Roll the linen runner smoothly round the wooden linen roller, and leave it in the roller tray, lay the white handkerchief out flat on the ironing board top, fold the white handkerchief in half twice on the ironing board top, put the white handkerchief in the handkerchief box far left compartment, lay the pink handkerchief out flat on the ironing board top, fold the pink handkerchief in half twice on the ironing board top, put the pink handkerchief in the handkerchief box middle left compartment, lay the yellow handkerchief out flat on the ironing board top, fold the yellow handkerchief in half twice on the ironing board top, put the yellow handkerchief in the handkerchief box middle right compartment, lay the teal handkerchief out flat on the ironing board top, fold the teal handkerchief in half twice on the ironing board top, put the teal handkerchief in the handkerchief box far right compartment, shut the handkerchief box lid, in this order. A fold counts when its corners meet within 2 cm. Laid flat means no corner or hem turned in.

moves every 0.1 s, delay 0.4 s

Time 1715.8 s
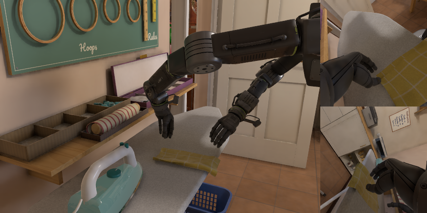C517 R550604476447584492464469412022t513522605i518557605m503556605r489557602l477558592e622559561 L505604495496593464462466414021t512477604i518444605m503443605r489443602l477441592e527520436

L492505461504499501500e497496465
L492505461504499501500e498498464
L492505463504499501500e499500466
L493505467504499501500
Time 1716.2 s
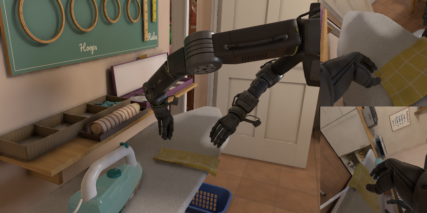C517 R550604476447584492464469412022t513522605i518557605m503556605r489557602l477558592e622559561 L504605491496594465463466414021t512477604i518444605m503443605r489443602l477441592e527519434

L493505470504499501500
L493505474
L493505476
L492505477
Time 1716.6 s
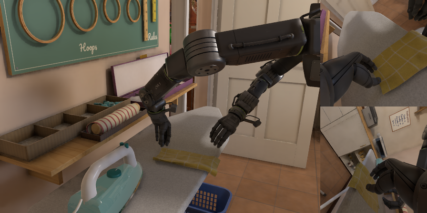C517 R550604476447584492464469412022t513522605i518557605m503556605r489557602l477558592e622559561 L501606479495595470464471411021t512477604i518444605m503443605r489443602l477441592e526518420

L493504478
L494504480
L496504482
L497505486
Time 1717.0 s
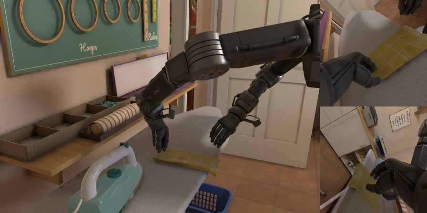C517 R550604476447584492464469412022t513522605i518557605m503556605r489557602l477558592e622560561 L499607472495596473465473411021t512477604i518444605m503443605r489443602l477441592e526519415

L498505490
L499506494
L500506498
L501508500
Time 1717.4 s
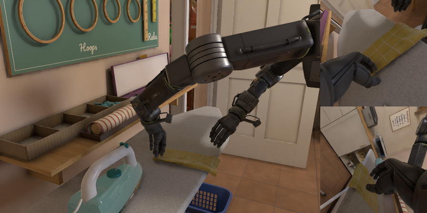C517 R550604476447584492464469412022t513522605i518557605m503556605r489557602l477558592e622560561 L497609466495596473465473411021t512477604i518444605m503443605r489443602l477441592e527520411

L501509501
L502509501
L502507502
L502505503e500500505
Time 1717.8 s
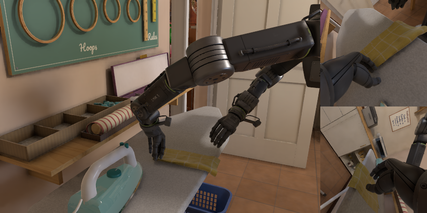C517 R550604476447584492464469412022t513522605i518557605m503556605r489557602l477558592e622560561 L496610464495596472465473411021t512477604i518444605m503443605r489443602l477441592e528522410

L503503503
L503502504
L503502504
L502502504m500500501
